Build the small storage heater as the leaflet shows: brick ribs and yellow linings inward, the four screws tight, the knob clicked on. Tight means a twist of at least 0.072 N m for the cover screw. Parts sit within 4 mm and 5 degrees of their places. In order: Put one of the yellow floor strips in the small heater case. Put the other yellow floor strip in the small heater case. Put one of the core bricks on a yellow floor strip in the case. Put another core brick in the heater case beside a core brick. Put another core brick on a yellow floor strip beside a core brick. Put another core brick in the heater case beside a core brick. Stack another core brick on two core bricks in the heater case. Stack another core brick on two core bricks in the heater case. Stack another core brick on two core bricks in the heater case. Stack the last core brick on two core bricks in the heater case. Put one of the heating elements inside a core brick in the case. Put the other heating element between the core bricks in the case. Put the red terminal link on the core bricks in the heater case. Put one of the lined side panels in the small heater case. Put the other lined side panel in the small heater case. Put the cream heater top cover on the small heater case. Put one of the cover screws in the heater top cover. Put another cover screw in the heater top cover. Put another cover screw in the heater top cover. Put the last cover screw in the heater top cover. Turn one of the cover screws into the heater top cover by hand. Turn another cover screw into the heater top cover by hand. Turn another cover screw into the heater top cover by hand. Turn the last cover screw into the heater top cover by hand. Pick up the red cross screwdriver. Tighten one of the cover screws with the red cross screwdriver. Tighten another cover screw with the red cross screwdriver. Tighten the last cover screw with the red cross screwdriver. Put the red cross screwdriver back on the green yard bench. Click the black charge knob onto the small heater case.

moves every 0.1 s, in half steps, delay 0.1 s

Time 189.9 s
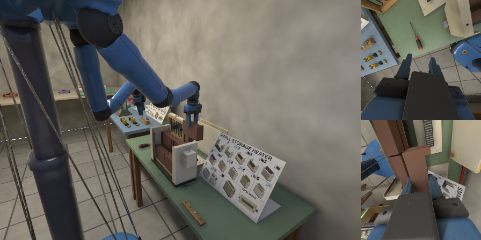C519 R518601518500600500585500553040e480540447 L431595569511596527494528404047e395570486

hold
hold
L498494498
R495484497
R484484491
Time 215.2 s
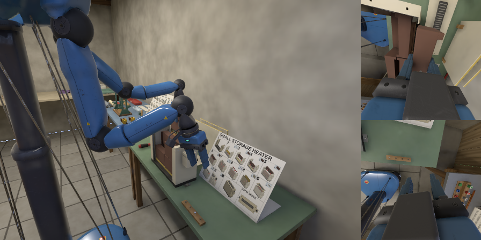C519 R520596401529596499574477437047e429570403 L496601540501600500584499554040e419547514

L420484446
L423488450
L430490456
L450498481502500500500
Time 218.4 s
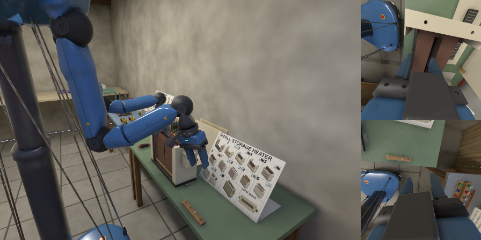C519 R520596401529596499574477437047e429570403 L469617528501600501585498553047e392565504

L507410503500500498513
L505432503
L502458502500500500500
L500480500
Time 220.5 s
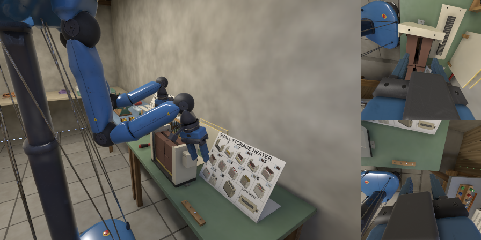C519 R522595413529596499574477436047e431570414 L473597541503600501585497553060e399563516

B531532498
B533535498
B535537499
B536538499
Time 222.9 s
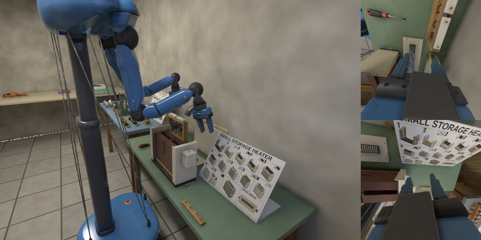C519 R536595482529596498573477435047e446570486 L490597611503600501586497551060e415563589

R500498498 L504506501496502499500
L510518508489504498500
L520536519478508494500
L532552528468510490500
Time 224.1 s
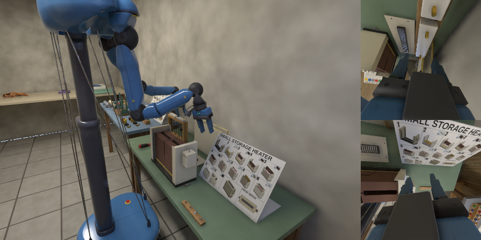C519 R536596482529596498573477435047e446570486 L502620627530582451585500552060e422555609

hold
hold
hold
hold
hold
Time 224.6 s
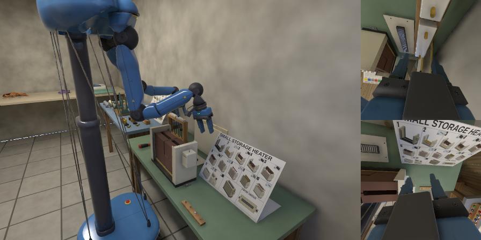C519 R536596482529596499573477435047e446570486 L503619627530582452585500553060e422554609

hold
hold
L493502507
L487510515498500500500
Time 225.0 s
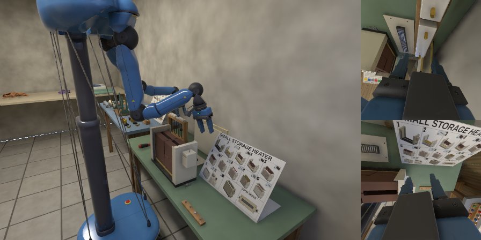C519 R536596482529596499573477435047e446570486 L502620628530582452585500552060e422554609

L486520513
L491528508
L496524503500498500500
L500512502
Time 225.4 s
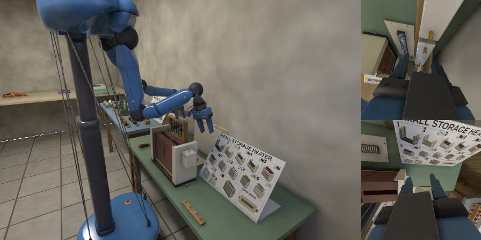C519 R536596482529596498573477435047e446570486 L500626630530582451585500553060e422553612

hold
hold
L498496498500500500460
L498496498500500500460
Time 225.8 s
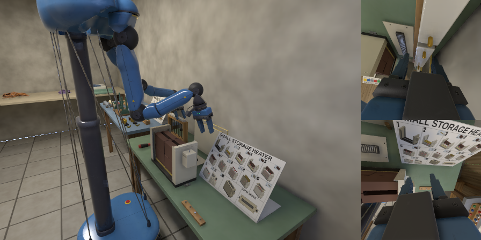C519 R536596482529596499573477435047e446570486 L500627630531582451585500553060e423553612

L500496500500500500460
hold
L500494500500500500460
L500494500500500500469
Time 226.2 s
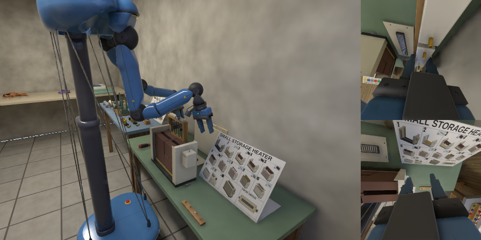C519 R536596482529596498573477435047e446570486 L500627630531582451585500553030e423553612

hold
L500486500
L500476500
L500456500
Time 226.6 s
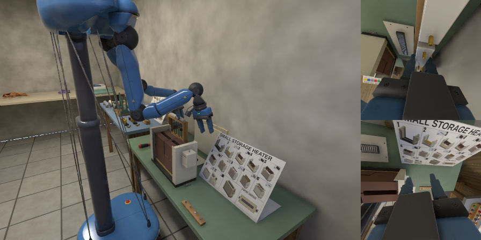C519 R536596482529596498573477435047e446570486 L500626630530582451585500553029e422553612

L500434500
L498416500
L498406498
L500402498
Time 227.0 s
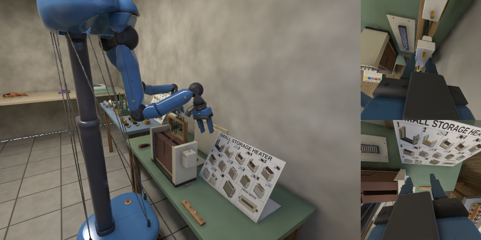C519 R536596482529596498573477435047e446570486 L500611630531582452585500553029e420555610

L500402500
L502402500
L502406500
L500422500
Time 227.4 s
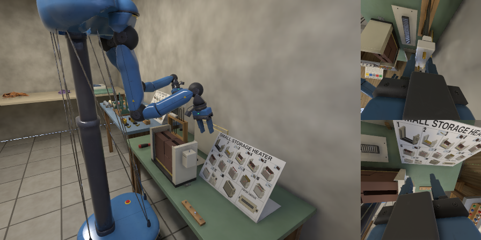C519 R536596482529596498573477435047e446570486 L500591630531582451584500554029e420555610

L500444500
L500470500
L500486500
hold
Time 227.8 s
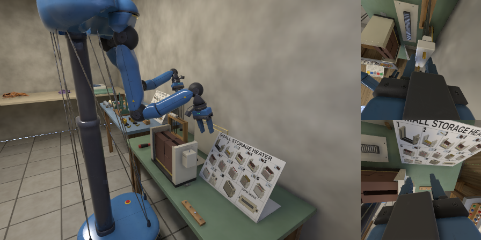C519 R536596482529596498573477435047e446570486 L500582630530582451585500553029e421554611

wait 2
R498494500
R498492498 L498490498
R500492498
hold
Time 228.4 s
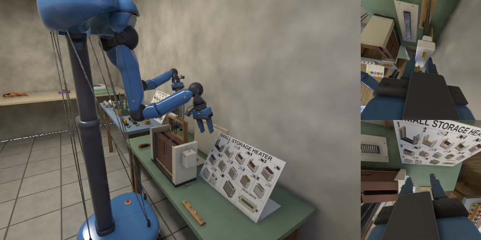C519 R536595482529596498573477435047e446570486 L500582630530582451585500553029e421554611

hold
L507488482502502500500
L512482459
L517476430504504501500
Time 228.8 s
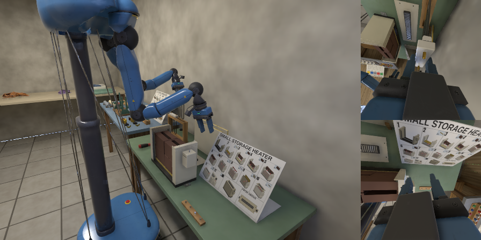C519 R536595482529596498573477435047e446570486 L501581629530582451585500553029e422554611

L519470407505504503500
L516470395505504503500
L512478392504502501500
L510484392
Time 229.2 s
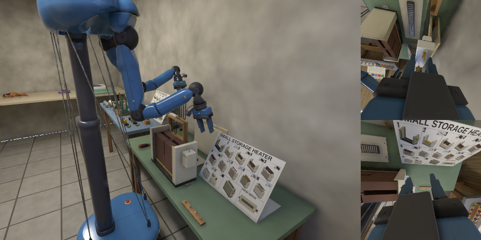C519 R536595482529596498573477435047e446570486 L504576610527584454586500551029e423556602

L506488393
L500490394
L496492393500498500500
L489492392
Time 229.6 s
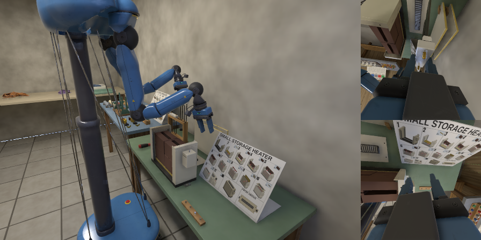C519 R536595482529596498573477435047e446570486 L506575586527585455586499551029e421560591

L483490391498498498500
L475488393495498497500
L470486396495498497500
L462484399496500499500
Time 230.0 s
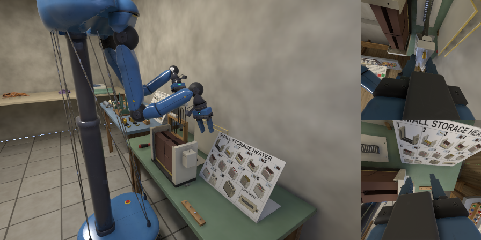C519 R536595482529596498573477435047e446570486 L502574562529584455585499552029e415563582

L459484404494500499500
L465486425494500499500
L474488450496500499500
L487490476
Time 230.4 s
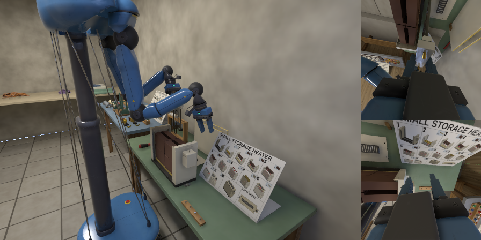C519 R536595482529596498573477435047e446570486 L494572541530582452585500553029e409566576

hold
L500494502
hold
hold
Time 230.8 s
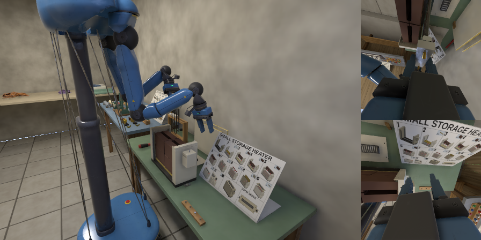C519 R536595482529596499573477435047e446570486 L492572538530582451585500553029e408566575

hold
hold
L482496489
L463496479
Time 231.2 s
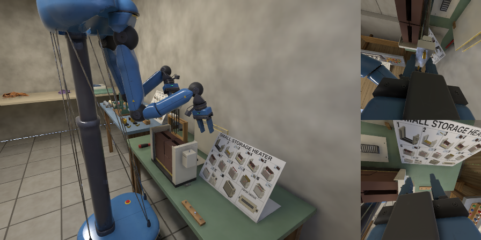C519 R536595482529596499573477435047e446570486 L492572538531582451585500553029e408566575

L445498466
L438500461500498500500
L448510471
L467518486
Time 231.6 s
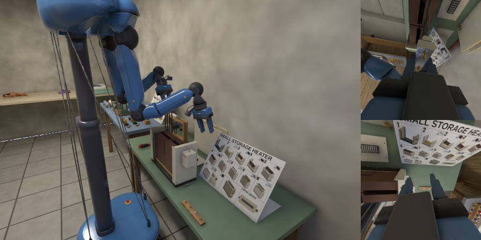C519 R536595482529596499573477435047e446570486 L480573531531582452584500554029e399568575

L487522496
R500496502 L498526500
L500536502
L500548500
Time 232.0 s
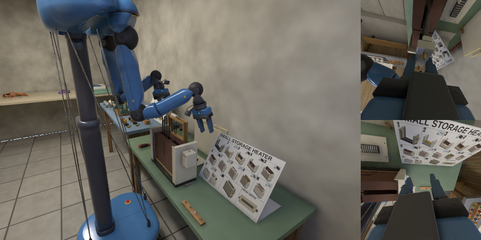C519 R536595482529596499573477435047e446570486 L478580530531582452584500554029e392570576

L498560500
L496570501
L498574500
L498574502
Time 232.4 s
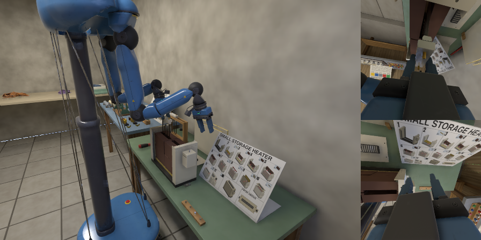C519 R536595482529596499573477435047e446570486 L477595530531582451584500554029e386570577

L500572502
L500570500
L498558500
L498542500
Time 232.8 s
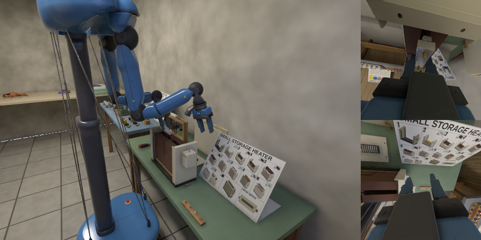C519 R536595482529596498573477435047e446570486 L478613530531582452584500554029e382570578

L498524500
L498512500
L500506500
L500504502
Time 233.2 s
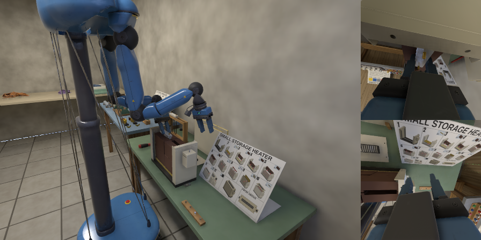C519 R536595482529596499573477435047e446570486 L477619530531582451584500554029e382570579

hold
hold
L500494500
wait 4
R507484497499500496500 L500496500500500500517
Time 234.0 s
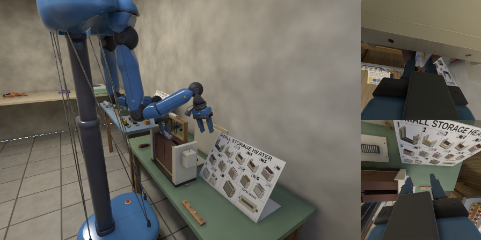C519 R536595482529596499573477435047e446570486 L477620530531582451584500554029e382570579

R519468492500502490500 L498492500
R532446486499504482500 L500470500
R541426480497506476500 L505450505500500500514
R542416476499506474500 L530456527502500502500
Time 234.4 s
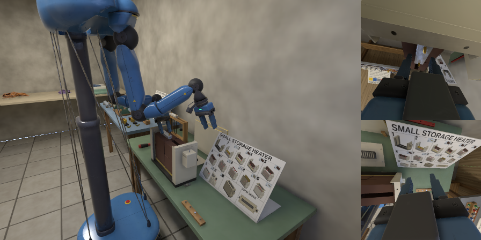C519 R540589480536593497570471434047e448570486 L477617530531582451584500554047e382570579

R542412474499506472500 L557472550505500503500
R540408474497506472500 L568484566505498503500
R536408475497506472500 L570492576505498503500
R530408474497506472500 L565490581504500501505
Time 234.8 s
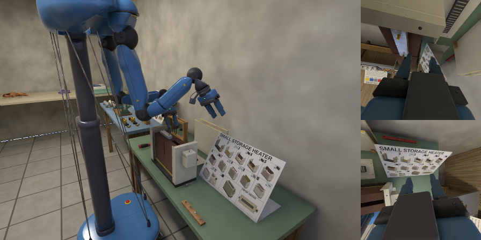C519 R550568474557582493557455432047e454569485 L490611542530584454584500554047e391570577

R522414475497504474500 L559486584504500501503
R513432481498504480500 L554484587
R506456489497502486500 L548482589502500502500
R503476495 L542480592
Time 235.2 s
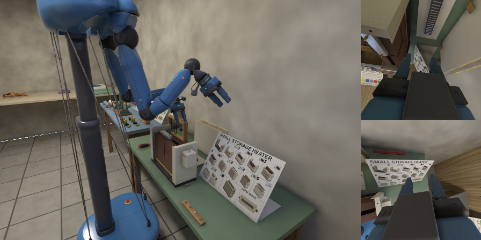C519 R554553469569572490547445431047e459568484 L502609558529585455584500554050e405567580

L539478594502500502500
L535474595
L529472596500500502504
L521470598
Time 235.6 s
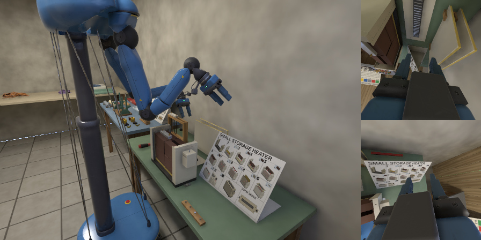C519 R555551469571570489546443431047e459567483 L511605582527585456584501554050e417562587

L517470599
L511468598
L506466597500500500500
L501464598
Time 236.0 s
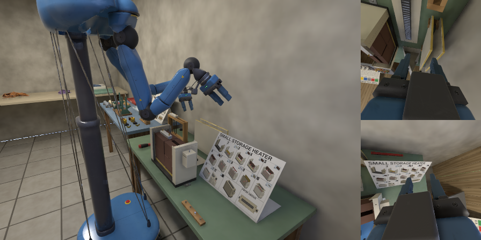C519 R555551469571570489546443431047e459568483 L515599604527585456584501554054e425557597

L497462598498500500500
L492462597
L488460594500502498503
L481458593498502498500
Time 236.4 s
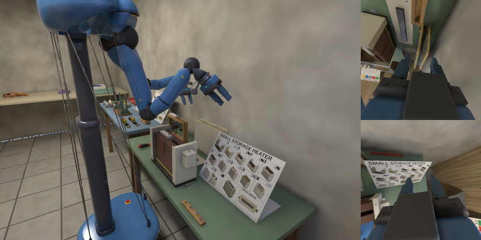C519 R555551469571570489546443431047e459568483 L514591625527585454585502553054e430550609

L477458592498500498504
L473456591500500498500
L468456590498500498500
L464456588497500496500
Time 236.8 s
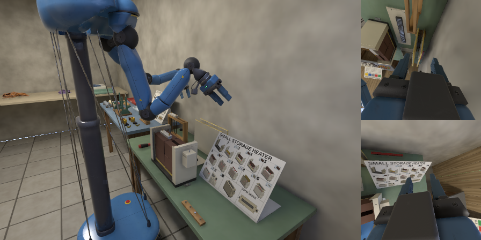C519 R555551469571570489546443431047e459568483 L509583646528583453585501553058e431542621

L463456581
L469464561500500498500
L479474541500500498504
L489484518
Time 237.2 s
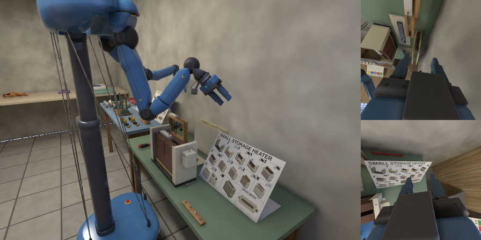C519 R555551469571570489546443431047e459567483 L502575662530582451585500553058e430535631

hold
L500496498500500500497
L500496500
hold
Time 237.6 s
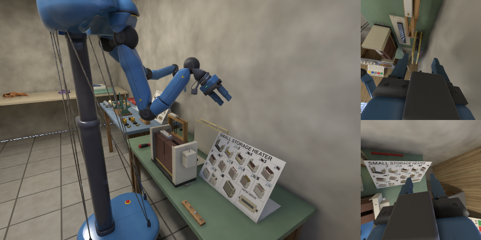C519 R555551469571570489546443431047e459568483 L501574663530582451585500552062e429534633

hold
hold
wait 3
B499500500
B490500501
